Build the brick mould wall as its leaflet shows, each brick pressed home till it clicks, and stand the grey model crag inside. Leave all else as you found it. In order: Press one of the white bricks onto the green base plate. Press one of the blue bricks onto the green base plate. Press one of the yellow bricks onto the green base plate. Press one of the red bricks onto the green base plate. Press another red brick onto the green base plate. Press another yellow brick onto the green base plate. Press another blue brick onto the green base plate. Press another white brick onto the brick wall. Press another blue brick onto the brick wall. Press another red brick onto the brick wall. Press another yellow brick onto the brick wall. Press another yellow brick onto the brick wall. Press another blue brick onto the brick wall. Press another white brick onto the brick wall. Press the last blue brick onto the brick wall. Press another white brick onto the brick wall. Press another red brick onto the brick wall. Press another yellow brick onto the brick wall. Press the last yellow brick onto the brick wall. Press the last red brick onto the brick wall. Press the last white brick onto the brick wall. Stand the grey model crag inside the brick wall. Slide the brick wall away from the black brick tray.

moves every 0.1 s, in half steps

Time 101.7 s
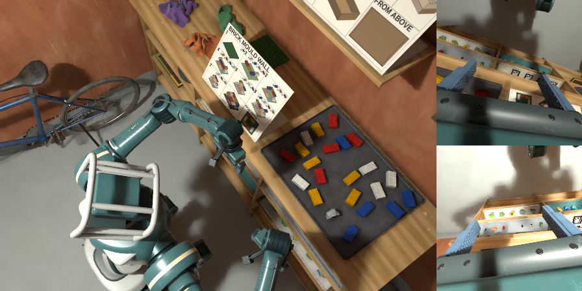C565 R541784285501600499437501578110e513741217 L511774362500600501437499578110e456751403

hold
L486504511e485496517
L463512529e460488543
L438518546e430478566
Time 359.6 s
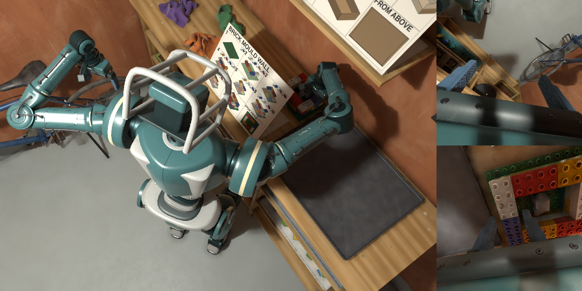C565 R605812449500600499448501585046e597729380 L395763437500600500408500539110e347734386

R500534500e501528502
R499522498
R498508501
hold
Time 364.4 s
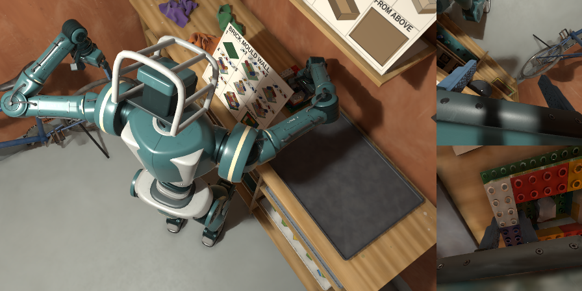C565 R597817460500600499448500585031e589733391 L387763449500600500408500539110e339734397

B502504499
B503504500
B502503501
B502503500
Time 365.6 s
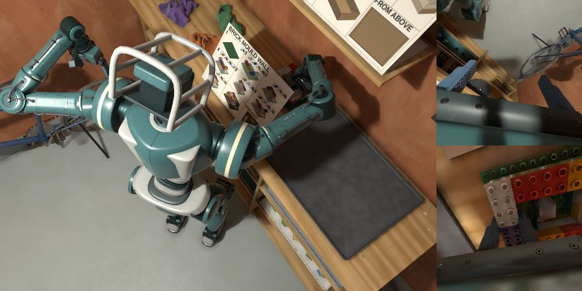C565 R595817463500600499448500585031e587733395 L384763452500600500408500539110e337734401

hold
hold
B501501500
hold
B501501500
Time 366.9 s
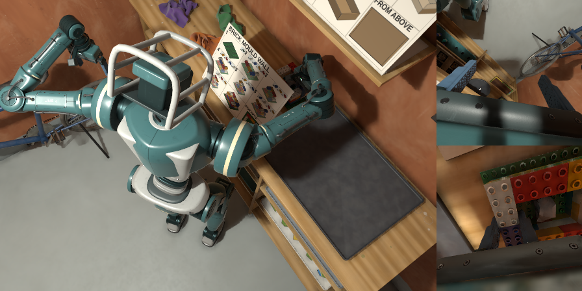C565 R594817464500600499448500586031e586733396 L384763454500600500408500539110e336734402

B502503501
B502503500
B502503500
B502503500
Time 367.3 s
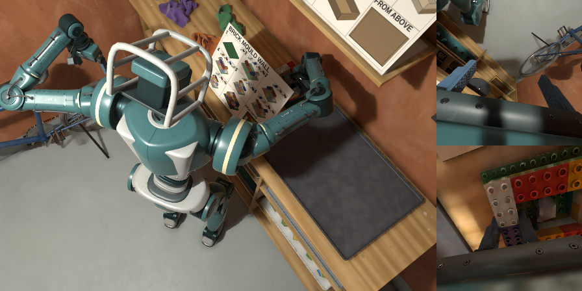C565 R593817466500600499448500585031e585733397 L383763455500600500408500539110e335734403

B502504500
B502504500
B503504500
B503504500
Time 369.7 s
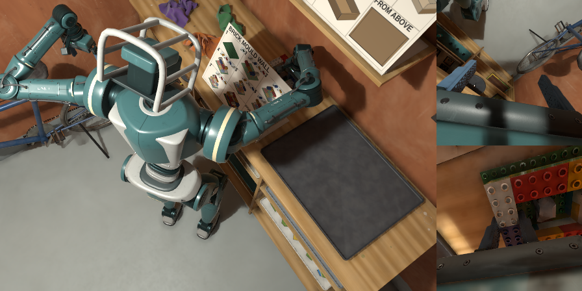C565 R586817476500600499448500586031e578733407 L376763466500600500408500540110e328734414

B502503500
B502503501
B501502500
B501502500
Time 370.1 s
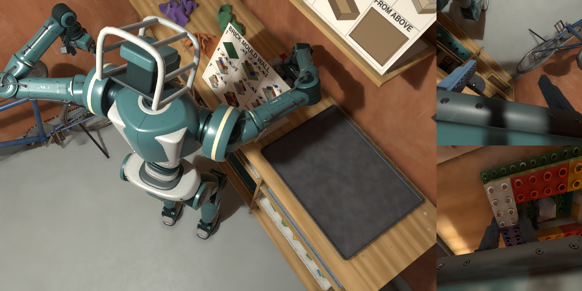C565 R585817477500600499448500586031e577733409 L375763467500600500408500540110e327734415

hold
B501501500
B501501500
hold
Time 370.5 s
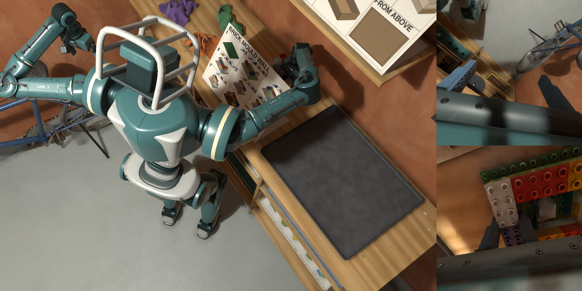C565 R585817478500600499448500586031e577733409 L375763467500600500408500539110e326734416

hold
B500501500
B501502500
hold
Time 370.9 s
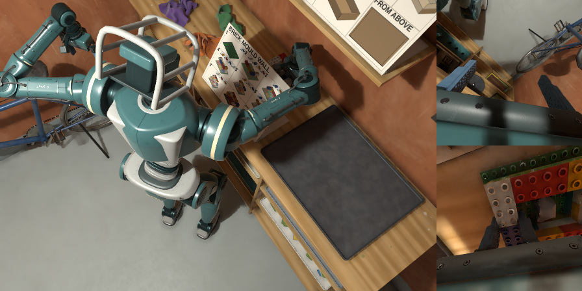C565 R585817478500600499448500586031e576733409 L374763467500600500408500539110e326734416

hold
hold
B501501500
hold
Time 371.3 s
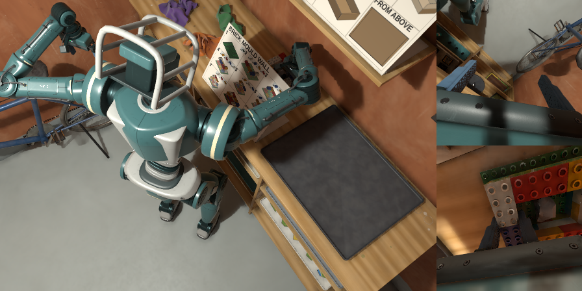C565 R585817478500600499448500586031e576733410 L374763468500600500408500539110e326734416

B501501499
B501501500
B501502500
B501503500
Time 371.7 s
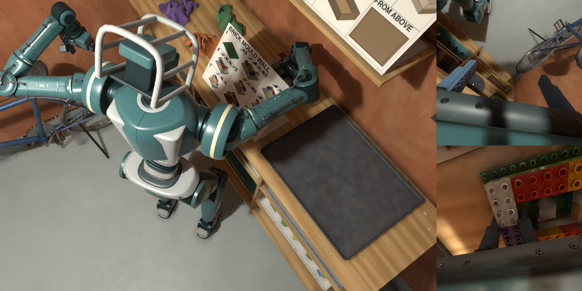C565 R584817479500600499448500586031e576733410 L374763468500600500408500540110e326734417

B501503500
B502503500
B502503500
B502503500
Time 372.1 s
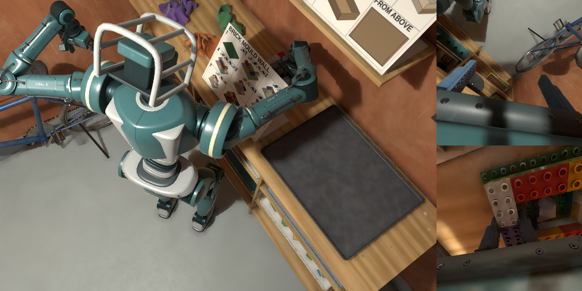C565 R583817480500600499448500586031e575733412 L373763470500600500408500540110e325734418

B502503500
B503503500
B503504500
B503504500
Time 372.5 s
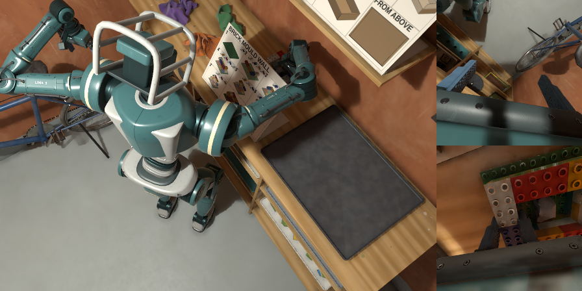C565 R582817482500600499448500586031e574733413 L372763471500600500408500540110e324734420

B502504500
B502504500
B503505500
B503505500
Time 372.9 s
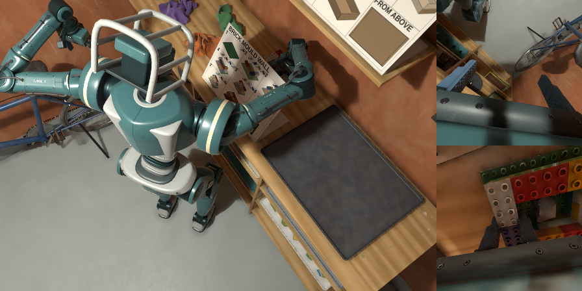C565 R581817483500600499448500586031e573733415 L371763473500600500408500540110e323734421

B503505500
B503505500
B503505499
B503504499
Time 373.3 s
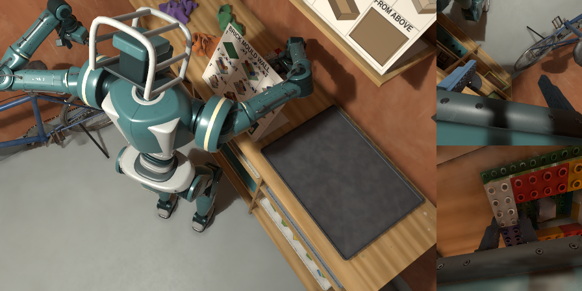C565 R580817485500600499448500586031e571733417 L369763475500600500408500540110e321734424

B503504500
B503505500
B503505500
B503505500
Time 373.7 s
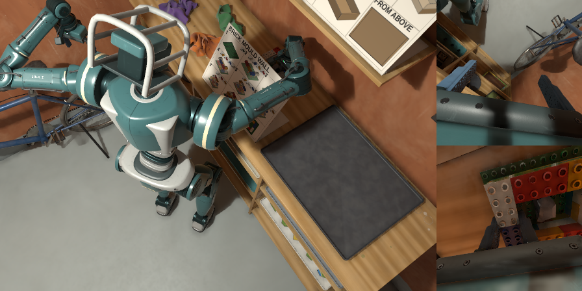C565 R578817487500600499448500586031e570733418 L368763477500600500408500540110e320734426

B503504500
B503504500
B503504500
B502504500
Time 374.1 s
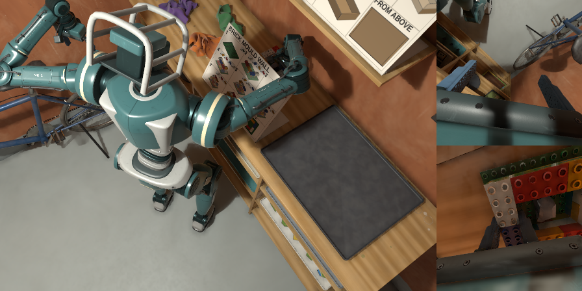C565 R577817489500600499448500586031e569733420 L367763479500600500408500540110e319734427

B502504500
B502504500
B502504500
B502503500
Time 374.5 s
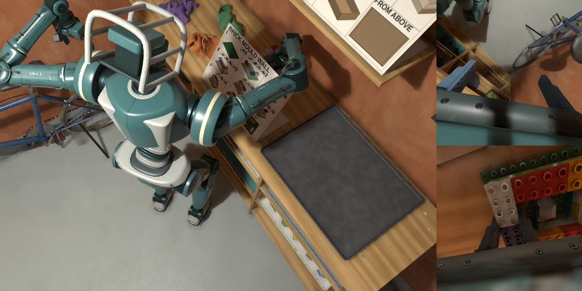C565 R576817490500600499448500586031e567733422 L366763480500600500408500540110e317734429

B502503500
B502502500
B502502500
B502502500
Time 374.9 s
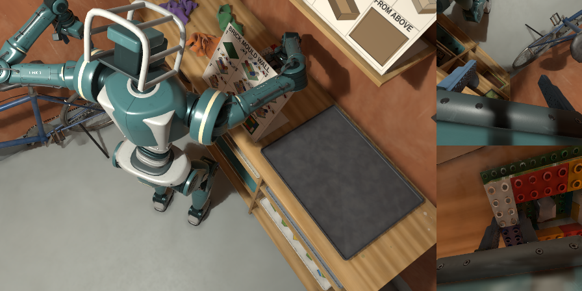C565 R576817492500600499448500586031e567733423 L365763481500600500408500540110e317734430

B501502500
B501502500
hold
hold
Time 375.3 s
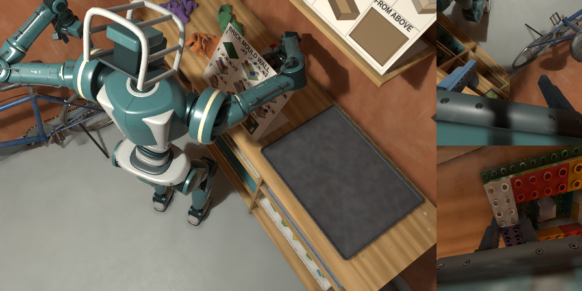C565 R575817492500600499448500586031e566733424 L365763482500600500408500540110e316734431

B500501500
hold
hold
B501501500
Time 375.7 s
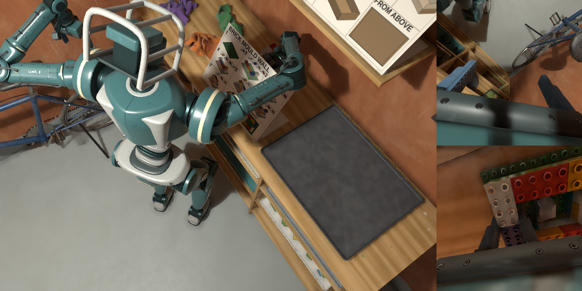C565 R575817492500600499448500586031e566733424 L364763482500600500408500540110e316734431

hold
hold
B500501500
hold
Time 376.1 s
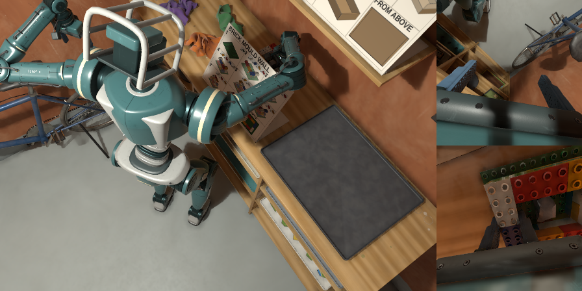C565 R575817493500600499448500586031e566733424 L364763482500600500408500540110e316734431

B501501500
B501501500
B502502500
hold
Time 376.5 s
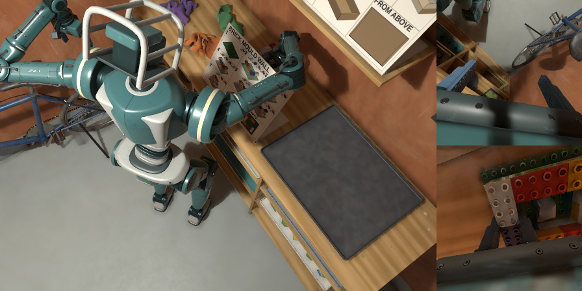C565 R574817493500600499448500586031e566733425 L364763483500600500408500540110e316734432

B502502500
B501503500
B502503500
B502503500
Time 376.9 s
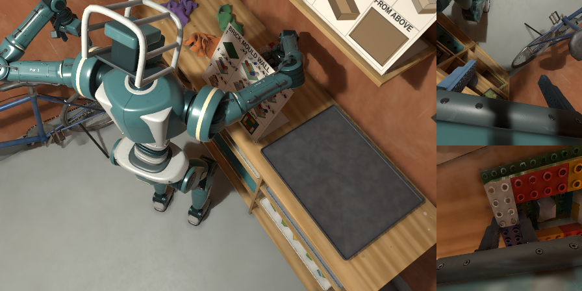C565 R573817494500600499448500586031e565733426 L363763484500600500408500540110e315734433

B502503500
B502504500
B502504500
B503504500
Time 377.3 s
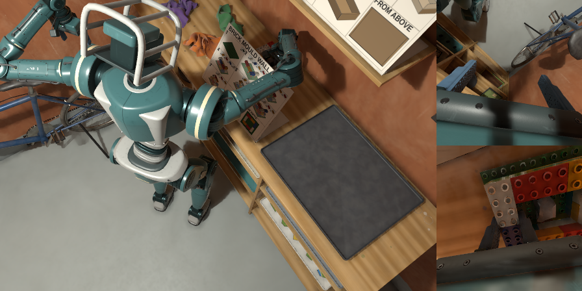C565 R572817496500600499448500586031e564733427 L362763486500600500408500540110e314734434

B503504500
B503504500
B503505500
B503505499
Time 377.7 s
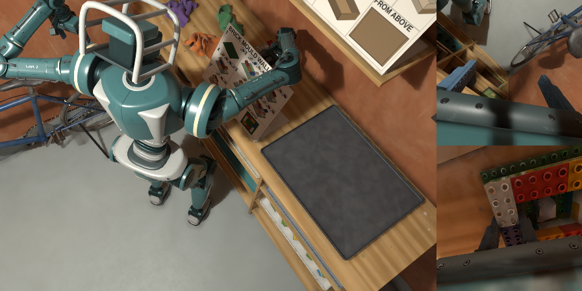C565 R571817498500600499448500586031e563733429 L361763488500600500408500540110e313734436

B503505499
B503504500
B503504500
B503505500
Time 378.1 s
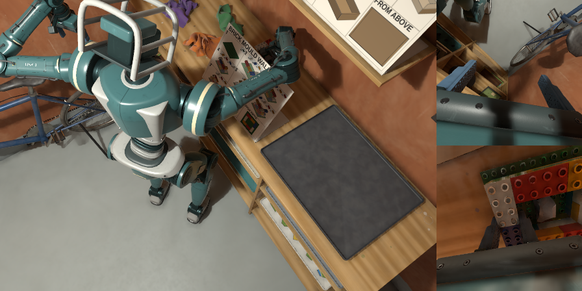C565 R570817500500600499449500586031e561733431 L360763490500600500408500540110e311734438

B503505500
B503505500
B503504500
B502504500
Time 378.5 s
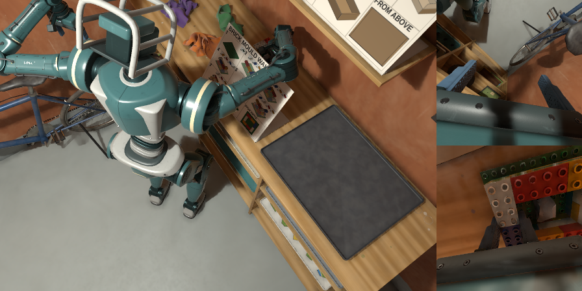C565 R569817502500600499449500586031e560733433 L358763492500600500408500540110e310734440

B502504500
B503505500
B503505500
B503504500
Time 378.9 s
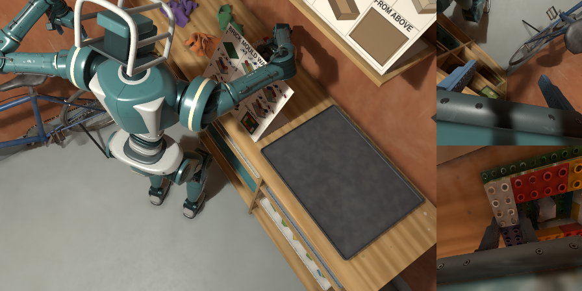C565 R567817503500600499449500586031e559733435 L357763494500600500408500540110e309734442

B503504500
B502504500
B502503500
B502503500
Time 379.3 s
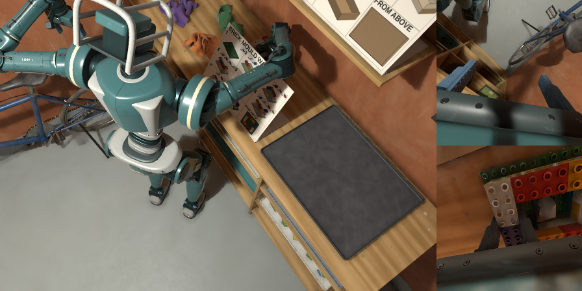C565 R566817505500600499449500586031e558733436 L356763495500600500408500540110e308734444

B502503500
B502503500
B502503500
hold
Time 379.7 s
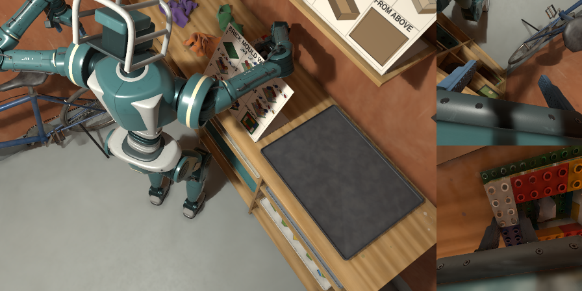C565 R566817506500600499449500586031e557733438 L355763496500600500408500540110e307734445

B501502500
hold
B501502500
hold
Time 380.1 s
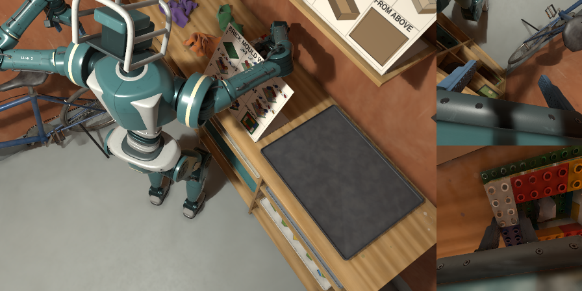C565 R565817507500600499449500586031e556733438 L355763497500600500408500540110e306734446

hold
hold
B501501500
B501502500
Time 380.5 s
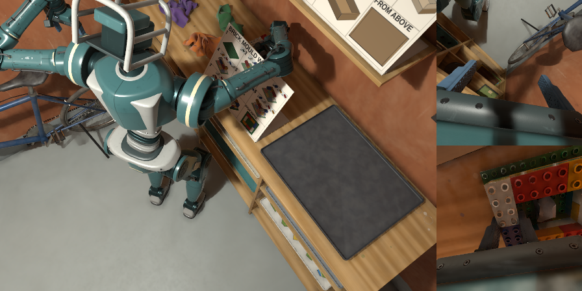C565 R565817507500600499449500586031e556733438 L354762497500600500408500540110e306734446

B501502500
hold
B501501500
B501501500
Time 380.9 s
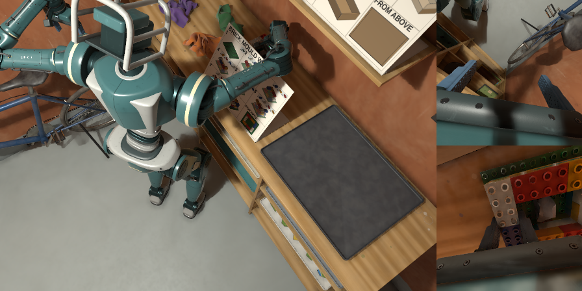C565 R565817507500600499449500586031e556733439 L354762498500600500408500540110e306734446

B502502500
B502503500
B502504500
B502504500
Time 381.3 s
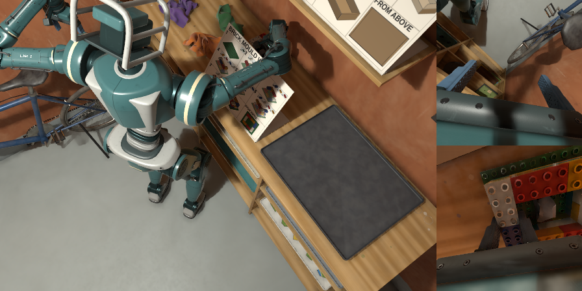C565 R564817509500600499449500586031e555733440 L353763499500600500408500540110e305734448

B503504499
B503504499
B503504500
B502504500
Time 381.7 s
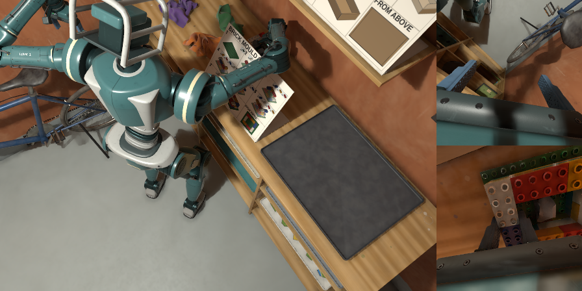C565 R563817510500600499449500586031e554733442 L352763501500600500408500540110e304734450

B502503500
B502503500
hold
hold
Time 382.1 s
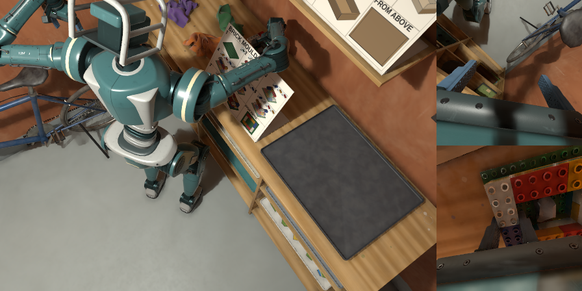C565 R562817511500600499449500586031e553733443 L351763502500600500408500540110e303734451

hold
R506500501
R510500505
R517500508
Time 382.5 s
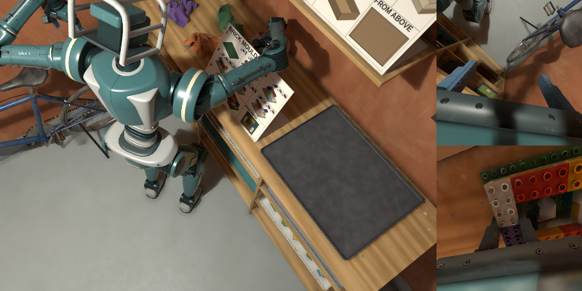C565 R563817512500600499448500586031e553733443 L351763502500600500408500540110e303734451

R518500510
R520500509
R517500508
R513500506
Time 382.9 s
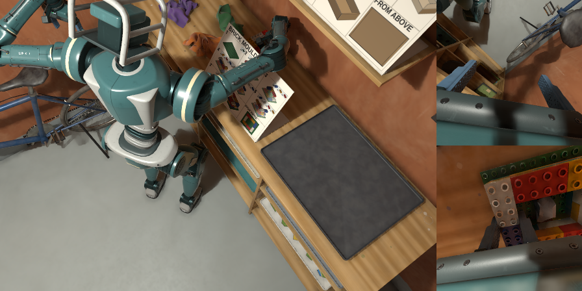C565 R567817514500600499449500586031e551735446 L351763502500600500408500540110e303734451

R508500505
R504500502
hold
hold
R501500502500500500515
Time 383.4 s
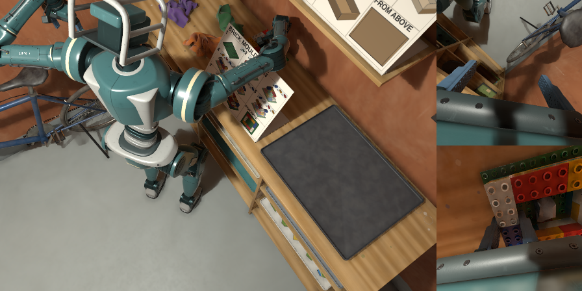C565 R568817514500600499449500586031e551736446 L351763502500600500408500540110e303734451

hold
R500500500
hold
R500488500
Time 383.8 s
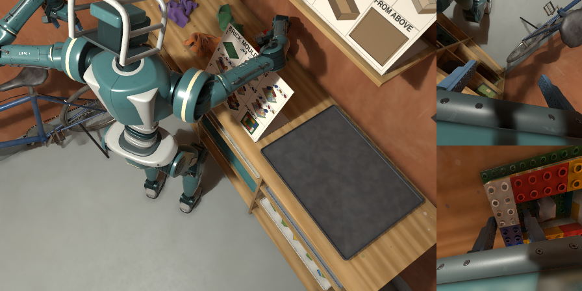C565 R568817514500600499449500586046e551736446 L351763502500600500408500540110e303734451

R500466500
R500446500500500500536
R499434498
R492430495500500500500e506456480
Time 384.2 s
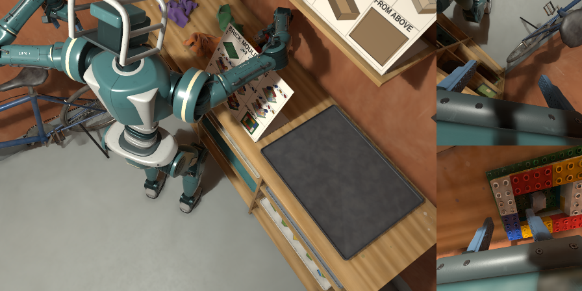C565 R567805514500600500449500586062e552731444 L351763502500600500408500540110e303734451

R482428490e507450477
R476436484500500500500
R476448484
R484466489
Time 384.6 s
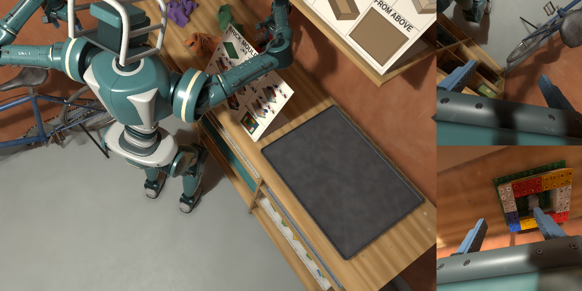C565 R563793511500600500449500586082e554722439 L351763502500600500408500540110e303734451

hold
hold
hold
hold
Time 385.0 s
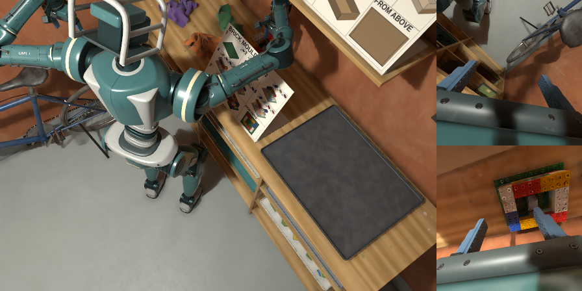C565 R563792511500600500449500586082e554721438 L351763502500600500408500540110e303734451

hold
hold
hold
hold
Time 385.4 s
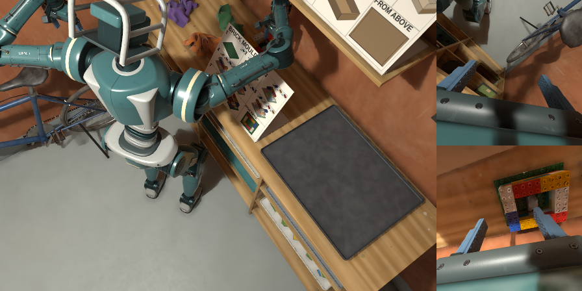C565 R563792511500600500449500586082e554721438 L351763502500600500408500540110e303734451

hold
